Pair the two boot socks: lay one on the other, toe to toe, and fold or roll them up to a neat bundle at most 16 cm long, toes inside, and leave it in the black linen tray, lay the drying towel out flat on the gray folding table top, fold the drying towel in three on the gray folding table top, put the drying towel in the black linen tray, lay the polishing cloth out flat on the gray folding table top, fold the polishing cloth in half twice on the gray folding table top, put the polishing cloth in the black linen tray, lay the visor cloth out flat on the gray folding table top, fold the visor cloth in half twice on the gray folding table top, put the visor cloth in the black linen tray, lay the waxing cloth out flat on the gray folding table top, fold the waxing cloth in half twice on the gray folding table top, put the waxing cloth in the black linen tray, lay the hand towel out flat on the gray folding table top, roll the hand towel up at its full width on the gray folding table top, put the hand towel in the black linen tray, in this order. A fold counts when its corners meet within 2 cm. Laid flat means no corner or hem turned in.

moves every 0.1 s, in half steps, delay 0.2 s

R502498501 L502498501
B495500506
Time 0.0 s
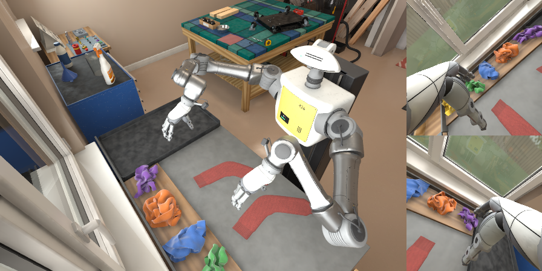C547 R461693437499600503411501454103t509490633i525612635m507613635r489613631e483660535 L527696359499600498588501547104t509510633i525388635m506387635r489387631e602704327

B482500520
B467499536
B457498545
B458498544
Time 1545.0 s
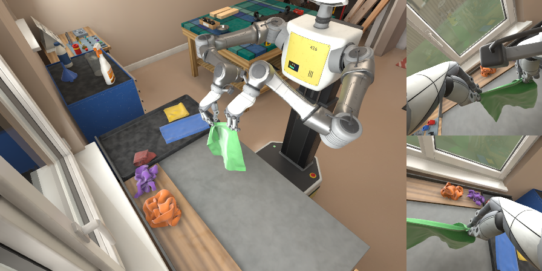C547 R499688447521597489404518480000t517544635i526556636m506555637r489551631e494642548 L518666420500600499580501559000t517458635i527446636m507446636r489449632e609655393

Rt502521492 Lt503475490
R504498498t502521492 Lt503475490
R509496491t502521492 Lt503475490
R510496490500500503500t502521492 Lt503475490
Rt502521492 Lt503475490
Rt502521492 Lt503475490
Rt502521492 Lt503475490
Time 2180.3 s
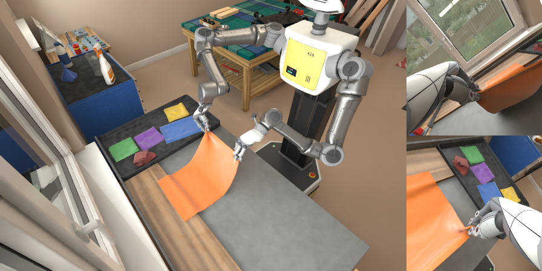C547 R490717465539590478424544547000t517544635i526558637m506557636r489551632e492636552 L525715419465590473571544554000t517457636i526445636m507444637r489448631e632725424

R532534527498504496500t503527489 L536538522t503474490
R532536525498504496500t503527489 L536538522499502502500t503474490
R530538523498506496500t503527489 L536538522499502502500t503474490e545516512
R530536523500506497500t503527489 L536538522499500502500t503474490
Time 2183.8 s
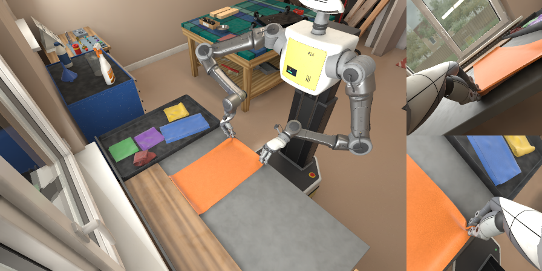C547 R525759492544583467436555554000t517544635i526558637m506557636r489551632e492666571 L563758446462588470570548553000t517457636i526445636m507444637r489448631e684738450

Rt503527489 Lt503474490
Rt503527489 Lt503474490
R502498501t503527489 Lt503474490
Rt503527489 Lt503474490
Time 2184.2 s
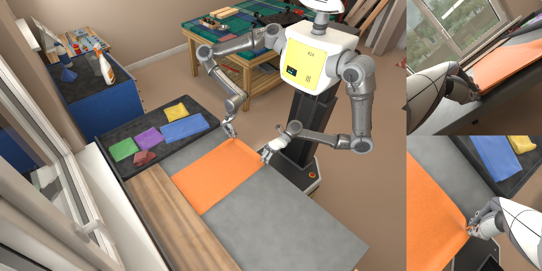C547 R528760493544583467436555553000t517544635i526558637m506557636r489551632e492668572 L565759447462588470570548553000t517457636i526445636m507444637r489448631e685738451

Rt503527489 Lt503474490
Rt503527489 Lt503474490
R503498500t503527489 Lt503474490
Rt503527489 Lt503474490
Rt503527489 Lt503474490
Rt503527489 Lt503474490
Rt503527489 Lt503474490
Rt503527489 Lt503474490
R505498503500498500500t503527489 L506498502t503474490
R510498507500496500500t503527489 L509498504501500498500t503474490
R509496509t503527489 L508498503502500497500t503474490
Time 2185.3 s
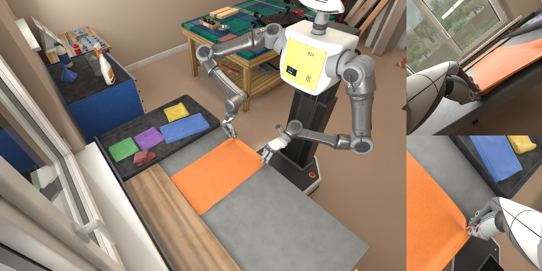C547 R528760493544583467436555553000t517544635i526558637m506557636r489551632e492668571 L564759447462588470570548553000t517457636i526445636m507444637r489448631e685738451

Rt503527489e501506506 Lt503474490
R502498501t503527489 Lt503474490
Rt503527489 Lt503474490
Rt503527489 Lt503474490
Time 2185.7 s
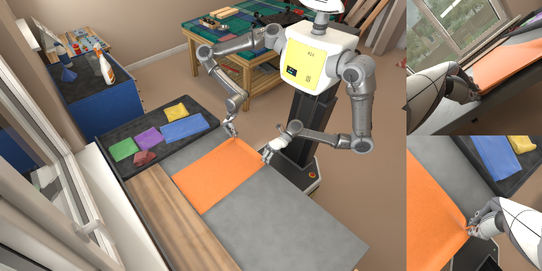C547 R529760494545583468435555552000t517544635i526558637m506557636r489551632e493669572 L566759448463588471571547553000t517457636i526445636m507444637r489448631e686738451

R500498503t503526489i496483493 Lt503475490i496513494
R498496506500500503500t501515493i497492496m500499498r499507501 L503494502502500497500t501486494i498505498m499501497r500493501
R495496507504500505500t499495498i499510500m500512500r499517501 L505490503505500493500t499505498i499489500m499489498r500486501
R491494509509500509500t497483499i499514499m500515500r500521501 L506490502506500492500t497517499i499482501m499485500r500474502
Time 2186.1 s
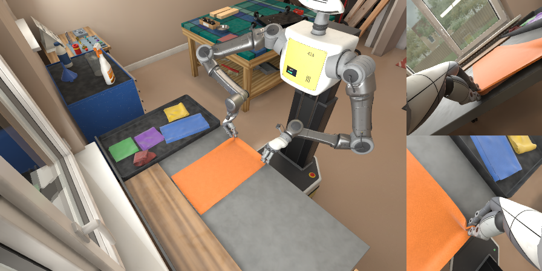C547 R529760494545583468435555552000t517544635i528557637m506557636r489551632e493669573 L566759448463589472571546553000t517457636i527445636m507444637r489448631e686738451

R491492509511500512500t497480500i500520500m500516500r500514499e502508487 L506492502508500489500t497520500i500480499m500481500r500481500
R491492509515500518500i499513499m500511500r500509499e508532489 L505490503508500489500i499486499m500488500r500489499
R491496509517500521500t499494500i499506499m500506500r500506499e515550486 L507488505508500489500t499505500i499495499m500495499
R491498509518500523500t500499500e517556483 L507486505507500490500
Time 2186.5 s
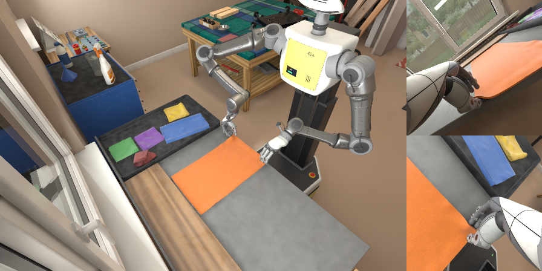C547 R527759496538588473431547555029t515528634i526574636m507573635r489572632e493669571 L567758448470592476574538556030t515473635i526426636m506426636r489424633e684739450

R493500507518500523500i500499500e518556481 L507484505506500492500
R493498507517500521500e518550481 L507484505
R493492507515500520500m500499500e515540481 L505482503
R495484507513500519500e515532481 L504482505497500500500
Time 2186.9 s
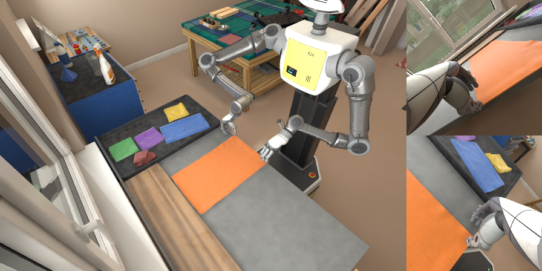C547 R523759498524596485425528560036t514525634i525577635m507577635r489577631e496679569 L568755449475595481576531557035t514475634i525424636m506424635r489423632e681739450

R497480505511500515500e511526484 L502482504498500503500
R500486503 L502488504
R502496501502500504500 L502496501
hold
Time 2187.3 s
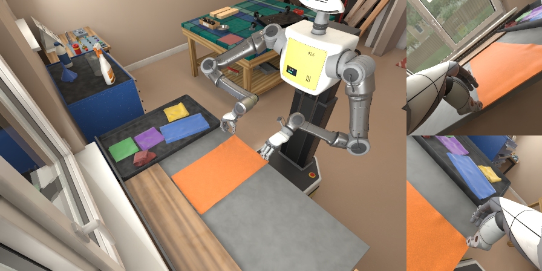C547 R522757500512599493422514562035t514525634i525576635m507576635r489577631e499686565 L568752450474595480576532557035t514475634i525424636m506424635r489423632e681739450

hold
R502494501500494497500t500498500i500502500m500502500r500502500 L502496501t500501500i500499500m500499500r500499500
R502488501500486497500t499495500i500505500m500506500r500505500 L500494503t499504500i500496500m500496500r500495500
R498482499498478496500t499492500i500509500m500509500r500508500 L499494504497500500500t499508500i500492500m500492500r500492500
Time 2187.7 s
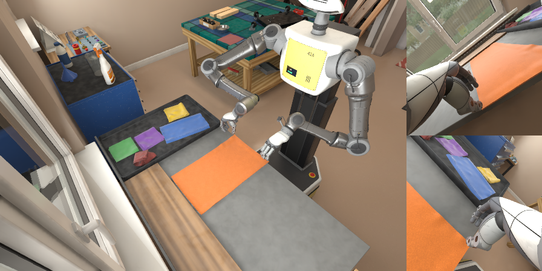C547 R521756500511599494422513561035t514525634i525576635m507576635r489577631e499687565 L568751450474595480576532557035t514475634i525424636m506424635r489423632e681739450

R498480499496472495500t499492500i500508500m500508500r500508500 L499494504t499508500i500492500m500491500r500491500
R500482497495470494500r500505500 L499494504499500502500i500494500m500494500
R501484496496470495500 L499494504
R502488497498468499500 L500496503499500502500
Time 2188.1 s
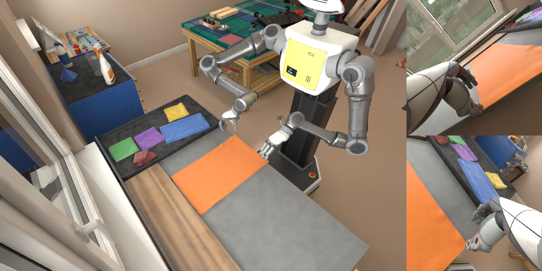C547 R521753499516599495413516547052t513517634i525585635m507585635r489586631e497683567 L568750450474594479575533557051t513483634i525416636m506415635r489415632e680740450

R503490495499468502500 L500496503498500503500
R505490493499470504500 L500496503
R507490493500470507500 L500496503499500502500
R507492493500470507500e495482494 L500496503498500503500
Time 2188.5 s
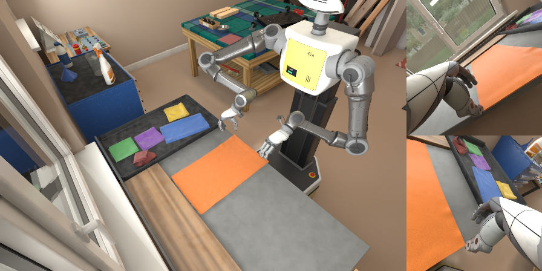C547 R522751498517598498405518525054t513515634i525586635m507586635r489587631e496679570 L567750451473594478575535556054t513484634i525414636m506414635r489413632e680740451

R509494491500470507500
R507494490500468507500 L502498501499500502500
R510496490501468506500 L500500503499500502500
R509496491501470506500 L499500504498500503500
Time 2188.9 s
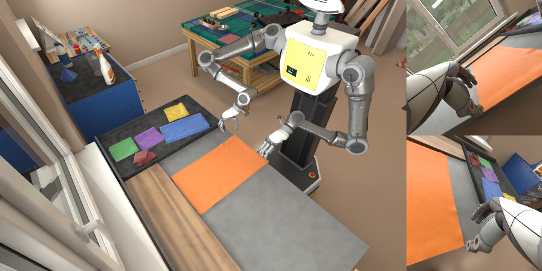C547 R523750497512599501401512503054t513515634i525586635m507586635r489587631e495676569 L567749451471593477574537556054t513484634i525414636m506414635r489413632e680740451

R510496492500470507500 L499498504498500503500
R511496491496474512500 L502498504497500505500
R515500493492478519500e502504487 L502500504494500508500
R519502494491480523500 L501502506493500510500
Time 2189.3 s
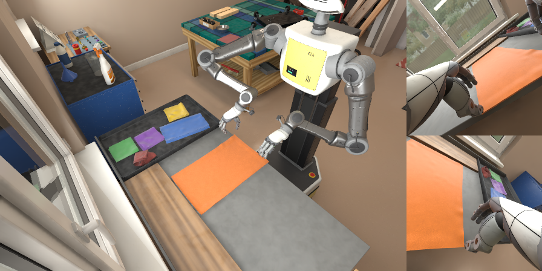C547 R524749495506600504402507481054t513515634i525586635m507586635r489587631e494674568 L567749452469592476574539555054t513484634i525414636m506414635r489413632e681740452

R521502495491480523500 L501502506493500510500
R522502496491480523500 L501500506494500508500e508496499
R522502496491480523500 L501502506494500508500
R524504497491480523500 L500502507493500510500
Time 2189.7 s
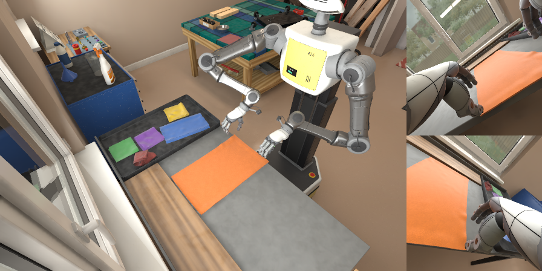C547 R527750493490599497406490466054t513515634i525586635m507586635r489587631e495677564 L566749453464589471571546553054t513484634i525414636m506414635r489413632e683740453

R524504497491480523500 L501502508493500510500
R523504499490482522500 L500500507493500510500
R523506499490484522500 L500502507493500510500
R523510499487488525500e519542487 L500504507494500513500
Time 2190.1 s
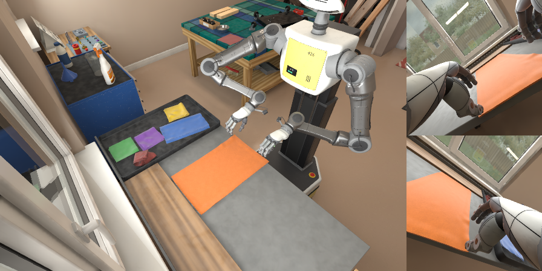C547 R531750492474596488416472454054t513515634i525586635m507586635r489587631e497681561 L566750454458585467568553551054t513484634i525414636m506414635r489413632e685739454

R520512499484492526500e527558500 L500506507492500514500
R520514499482494526500e532566510 L500508507491500513500
R522518500482494526500e535566512 L500510507492502511500
R520522502482494526500e535562512 L500512507492502511500
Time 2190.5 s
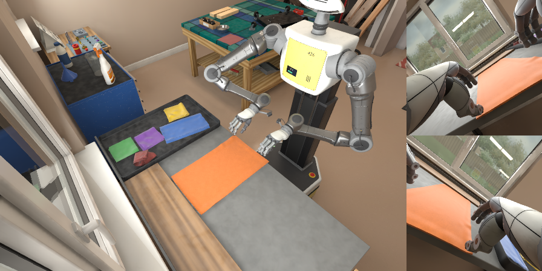C547 R535752491459588476426453452054t513515634i525586635m507586635r489587631e501690559 L566751455451579462562562548054t513484634i525414636m506414635r489413632e687739455

R520522502483494525500e535556510 L501512508492500511500
R516518501486496520500e529544511 L501510508493500510500
R513512502490496515500e524532512 L500506507494500508500
R506506502494498508500
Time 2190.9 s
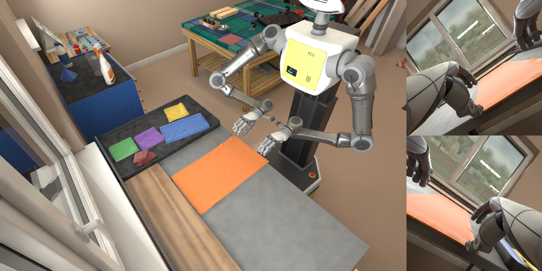C547 R538756491446575463439434456054t513515634i525586635m507586635r489587631e509703561 L565753457445572457557570544054t513484634i525414636m506414635r489413632e688739455

L502502501
hold
hold
R503506500e504508508 L502506501
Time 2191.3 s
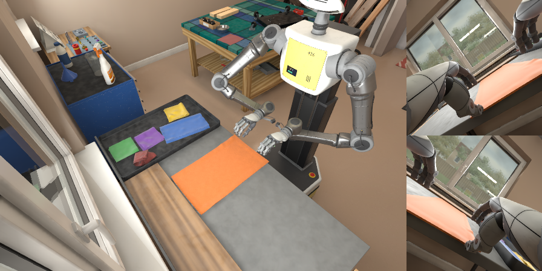C547 R539757491442571460443430458054t513515634i525586635m507586635r489587631e512707562 L565754457443570456555572542054t513484634i525414636m506414635r489413632e688739455

R503516500 L502514501
R500528500e517522524 L502526501
R500534500e522528535 L502534501
R502538501e525532537 L502538501
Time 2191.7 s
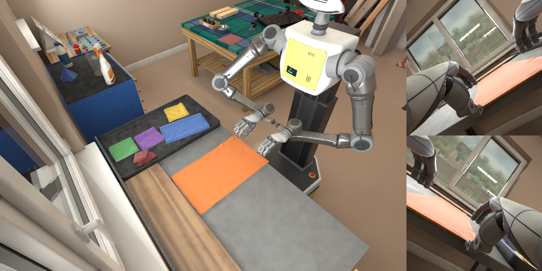C547 R539759491442571460443430458054t513515634i525586635m507586635r489587631e513709564 L565756457443570456555572542054t513484634i525414636m506414635r489413632e688739455

R502540501e526530533 L502538501
R499532502e520522527 L501532498
R499522502 L500524500
Re508508510 L502512501
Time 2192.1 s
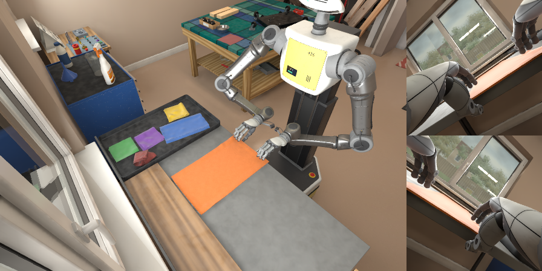C547 R539768490442571460443430458054t513515634i525586635m507586635r489587631e518715570 L565765457443569456555572542054t513484634i525414636m506414635r489413632e688739455

R502502501
hold
hold
hold
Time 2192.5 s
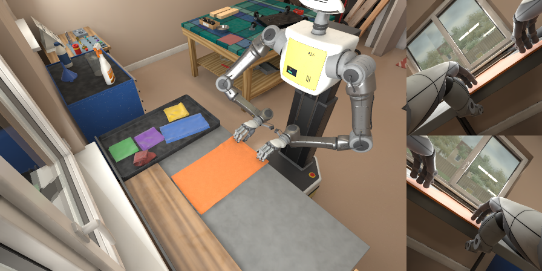C547 R539770491442571460443430458054t513515634i525586635m507586635r489587631e520718573 L565767457443570456555572542054t513484634i525414636m506414635r489413632e687739454

L500500500
R502500501
L502500501
R503502500 L502500501
L502502501
R502500501 L502502501
R504500505 L505502503
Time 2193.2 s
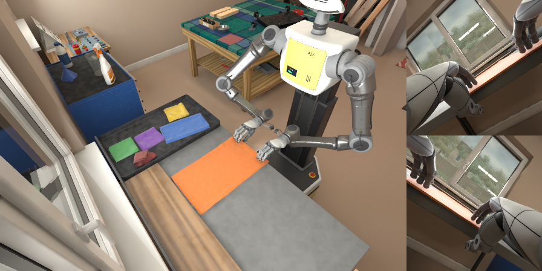C547 R539770490442571460443430458054t513515634i525586635m507586635r489587631e520718573 L565767457443570456555572542054t513484634i525414636m506414635r489413632e687739454

R510502507 L508500506
R511502508 L510500507
R511500508 L510502507
R511500508 L510502507
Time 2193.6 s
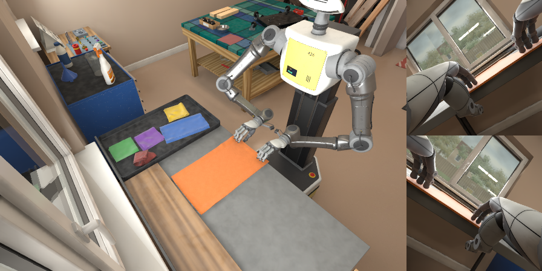C547 R539771491442571460443430458055t513515634i525586635m507586635r489587631e521718573 L566768457443570456555572542054t513484634i525414636m506414635r489413632e687739455

R511502508 L510500507
R511502508 L510500507
R511500508 L510502507i500501500
Ri499498500
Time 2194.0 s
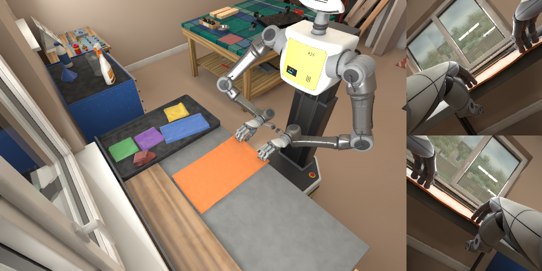C547 R542771493442571460443430458055t513515634i525587635m507587635r489587631e522719574 L568768459443570456555572542054t513484634i525413636m506413635r489413632e689739455

R503500502m500498500 Lm500501500
Ri499498500
Ri500498500m500498500
Rm500497500 L502500501i500502499
Ri500497500 Lm500502500
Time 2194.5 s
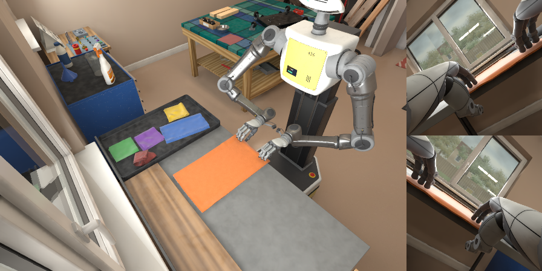C547 R543771494442571460443430458056t513515634i525587635m507587636r489587631e523720575 L569769460443569456555572542055t513484634i525413635m507413635r489413632e690738456

R500498500
R495492497498500503500 L500492500498500503500i500502500
R490488493495500507500e503502507 L497486498495500507500
R490490490493500510500 L492490494493500510500
R489496492492500511500i500501500m500501500e511508508 L489496492492500511500i500499501m500499500
R489498492493500510500i500502500 L489500495493502510500
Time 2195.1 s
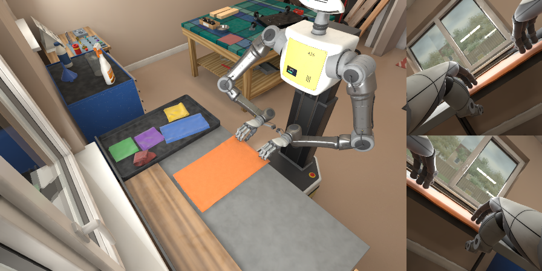C547 R541770492440569458445427459053t513515634i525584635m507585636r489587631e523720575 L568767459441567455553574540053t513484634i525415635m506415635r489413632e689738455

R492500494494500508500e510508510 L492500497494502508500
Rm500501500 L497500498
R500500500
hold
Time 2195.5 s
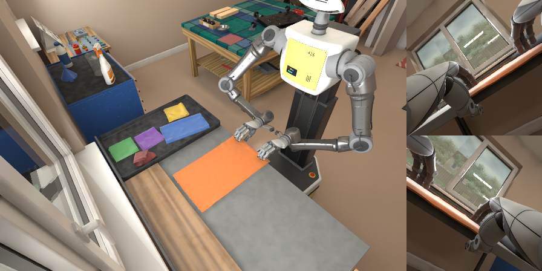C547 R539770490436562456450422463054t513515634i525586635m507586636r489587631e525722576 L566767458436560452548580536054t513484634i525414636m507414635r489413632e686738453

hold
R502496501t500502500i500498500m500498500r500498500e504502508 L502496501t500498500i500502500m500502500r500502500
R502494501t501505500i500495500m500495500r500495500 L502494501t501495500i500506500m500505500r500505500
R502494501t501505500m500495500r500495500e507506515 L503492500r500505500
R500492500t501505500i500495500m500495500r500495500e507506517 L501492498t501495500i500506500m500505500r500506500
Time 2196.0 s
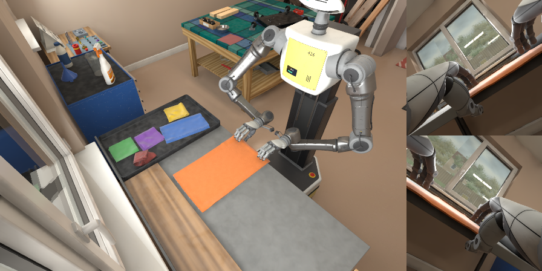C547 R539769490436562455450422463053t513516634i525585635m507585636r489586631e525722577 L566767458436560452548580536052t513483634i525415636m506415635r489414632e686738453

R502490501t501504500i500495500m500495500r500495500e506504519 L500490500501498498500t501495500i500507500m500505500r500506500
R502490501501500498500t501504500i500495500m500495500r500495500e506502519 L502488501i500507500m500505500r500506500
R502488501502500497500t501504500i500495500m500495500r500495500 L503488502502500497500t501495500i500507500m500505500r500506500
R503488502503500495500t501504500i500495500m500495500r500495500e502500518 L502490501503500495500t501495500i500507500m500505500r500506500
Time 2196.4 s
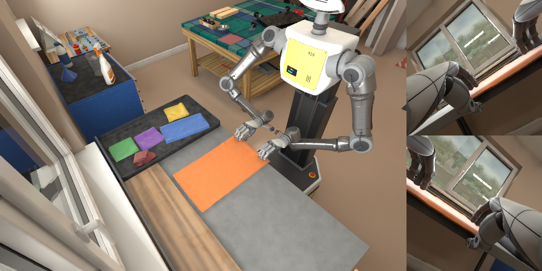C547 R539768490436563456450422463040t514522634i525578635m507578636r489579631e527723581 L566765457437561452549579537038t514477634i525424636m506422635r489422632e687738453

R503488502503500495500t501505500i500495500m500495500r500495500 L502490501503500495500t501495500i500507500m500505500r500506500
R503488502505500493500t501505500i500495500m500494500r500495500 L503488502505500493500t501495500i500507500m500505500r500506500
R503490502505500493500t501505500i500495500m500494500r500495500 L503488502505500493500t501495500i500507500m500505500r500506500
R502492504505500493500t501505500i500495500m500494500r500495500 L502490501505500493500t501495500i500507499m500505500r500506500
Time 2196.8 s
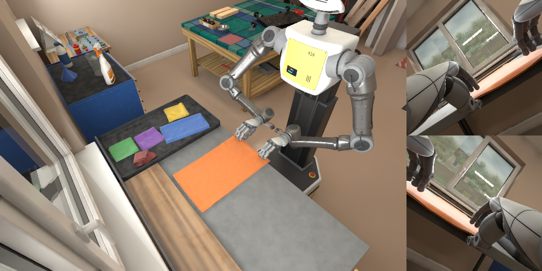C547 R539766491438566458447425460029t515527634i525572635m507572636r489573631e528724584 L566763458439565454551576539025t515471634i525432636m506428635r489429632e688738454

R502494501505500493500t501505500i500495500m500494500r500495500 L502494501505500493500t501495500i500507499m500505500r500506499
R500496500t501505500i500495500m500494500r500495500 L502496501t501495500i500506500m500505500r500506499
Rt501505500i500495500m500494500r500495500 L502496501501500498500t501495500i500505500m500505500r500506500
Rt501505500i500495500m500494500r500494500 Lt501495500i500505500m500505500
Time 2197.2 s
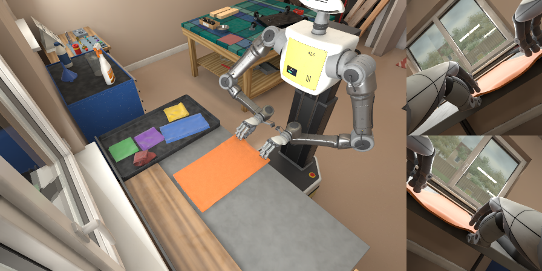C547 R539765491442571460443429458016t516533634i525566636m507565636r489566632e527722585 L566762458443569456555572542012t516466635i525441635m506434635r489436631e689738455

Rt501505500i500494500m500494500r500494500 Lt501495500i500506499m500505500r500505500
Rt501505500i500494500m500494500r500494500 Lt501495500m500505500r500506500
Rt501505500i500494500m500494500r500494500 Lt501493500m500505500r500506500
Rt501505500i500494499m500494499r500494500 Lt501492500m500506500r500505500
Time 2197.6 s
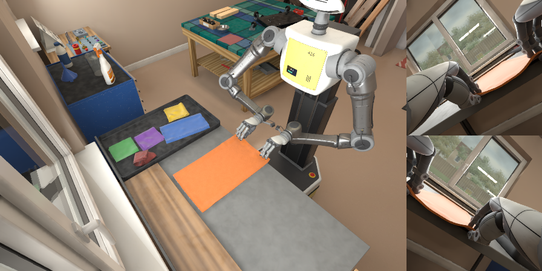C547 R539765491442571460443429458003t517539634i525560636m507557636r489559632e526722585 L566762458443570456555572542003t516462635i526445636m506440636r489443631e689738456

Rt501507500i500493499r500495500 Lt501497499m500506500
Rt501505499i500497499m500496498 Lt501495498m500505499
Rt501511497i499494498m499494497 Lt502487496i498507497m500504497
Rt502516495i497491497m499492497 Lt503481495i497509497m500504497
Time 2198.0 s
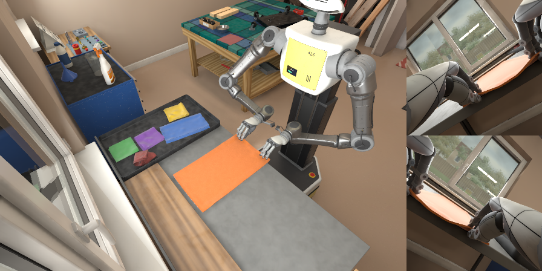C547 R539765491442571460443429458000t516539636i526556636m507555637r489553632e526722585 L566762458443570456555572542001t516462636i526445636m507444637r489448632e689738456

Rt502519494i497489496m499492496 Lt503478494i497510496
Rt502518494 Lt503479494i496511496m499506497
Rt502519494 Lt503480494
Rt502519494 Lt502480494
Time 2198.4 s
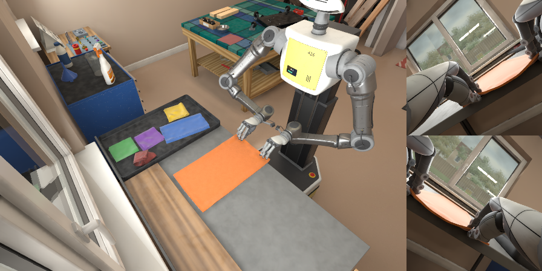C547 R539765491442571460443429458000t517539636i525554636m507554637r489552632e526722585 L566762458443570456555572542000t517459636i527444636m507443637r489449632e689738456

Rt502519494 Lt502480494
Rt502518494 Lt502480494
Rt502518494 Lt502480493
Rt502518494 Lt502480493
Rt502518494 Lt502481493
Rt502518494 Lt502480493
Rt502518494 Lt502480494
Rt502519494 Lt502480494
Rt502519494 Lt502480494
Rt502518494 Lt502480493
R502496501501500498500t502518494 L500498500501500498500t502480493
R500490500505500493500t502518494 L498492499505500493500t502480493
R496484499509500487500t502518494 L498484496508500489500t502480494
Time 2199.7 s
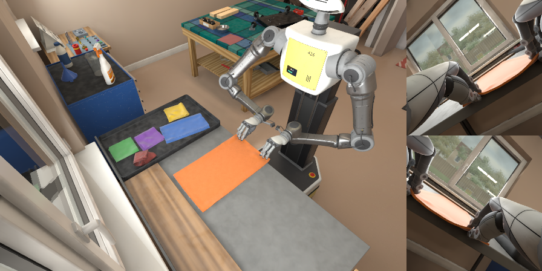C547 R539765491442571460443429458000t517539636i526554636m507554637r489552632e526722585 L566762458443570456556572542000t517459636i526444636m507443637r489449632e689738456

R494478498514500480500t502518494 L496476495513500482500t502480494
R490472498516500477500t502518494 L495470494517498475500t502480494
R491472496518500474500t502518494e473476500 L493472493518498474500t502480493
R489476495518500474500t502518494 L491476491518500474500t502480493
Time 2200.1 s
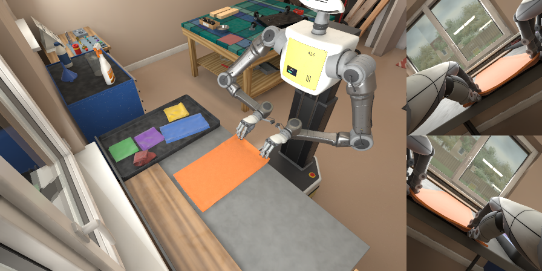C547 R539762491450580466436440453000t517539636i526554636m507554637r489552632e524720587 L565758457451578462563562547000t517459636i526444636m506443637r489449632e689739457

R487478491520500475500t502518494 L488478489518500474500t502480493e451510493
R485480490520500475500t502518494 L486478488518500474500t502480493
R484482489518500474500t502518494 L485482490518500474500t503480493
R484484489518500474500t502518494e471472485 L485484490520500472500t503480493
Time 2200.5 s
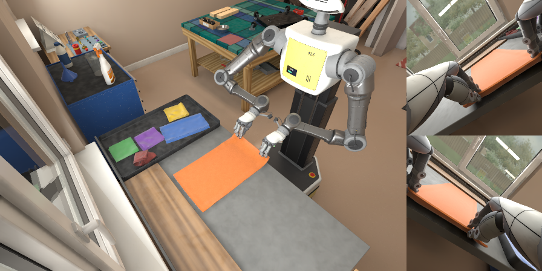C547 R537757490467592478426460445000t517539636i526554636m507554637r489552632e519715586 L563754455467591474572542555000t517459636i526445636m506443636r489449632e682741458

R485486487518500474500t502518494 L484488489520500472500t503480493
R485490487518500474500t502518494 L485492487517500473500t503480493
R484494489518500474500t502519494 L485494487518498474500t503480493
R484494489520500475500t502519494e473468479 L484496489518498474500t503479493
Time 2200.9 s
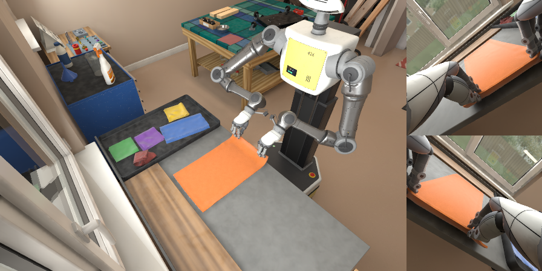C547 R534755488486599492421484441000t517539636i526554636m507554636r489552632e514710583 L560752453485598489579519559000t517460636i526445636m506443636r489449632e668743456

R484496489520500475500t502519494 L484498489520500472500t503479493
R485498487518500474500t502519494 L484498489520500472500t503479493e429490480
R485500487518500474500t502519494 L483498486518500474500t503479493e432484462
R483498486518500474500t502519494 L483498486518500474500t503479493e436478455
